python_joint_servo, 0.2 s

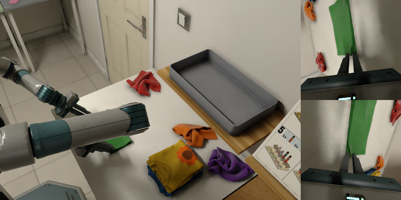R joints 82 9 -142 130 -160 89 55, 454 -86 35, 61 -1 -80, 80 1 61, 14. L joints 19 46 -65 135 4 -75 162, 453 156 34, 59 -20 -78, -80 0 -60, 14. Torso joints 785. Base. Camera 241 -784 1115, 37 58 -73, 84 -54 0
right.servo_j([1.428, 0.152, -2.477, 2.275, -2.785, 1.560, 0.968])
right.gripper.move(0.014)
left.servo_j([0.325, 0.798, -1.128, 2.352, 0.066, -1.315, 2.829])
left.gripper.move(0.014)
torso.move(0.785)
base.move(0.000, 0.000, 0.000)

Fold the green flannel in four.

right.servo_j([1.449, 0.223, -2.385, 2.312, -2.667, 1.474, 0.862])
right.gripper.move(0.018)
left.servo_j([0.331, 0.777, -1.043, 2.390, 0.261, -1.426, 2.774])
left.gripper.move(0.018)
